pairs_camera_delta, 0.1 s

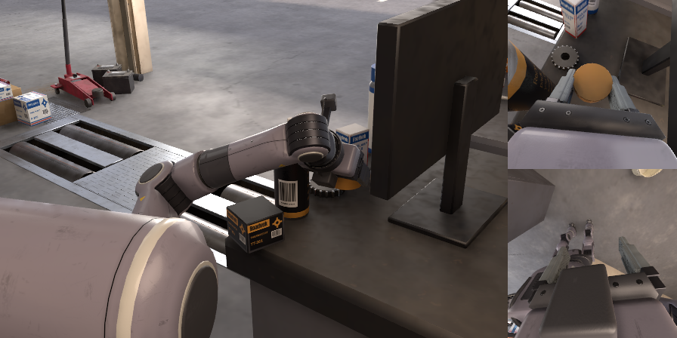R 179 317 299, 4 90 44, 7 43 -90, 94. L 167 9 1059, 41 27 87, 87 18 -47, 60. Camera 571, -4 -90 -44

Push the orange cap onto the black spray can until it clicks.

R: position x=+0 y=+0 z=+0 | L: position x=-8 y=-32 z=-37 rotation rx=+0.3 ry=+6.3 rz=+3.1 grip=-10
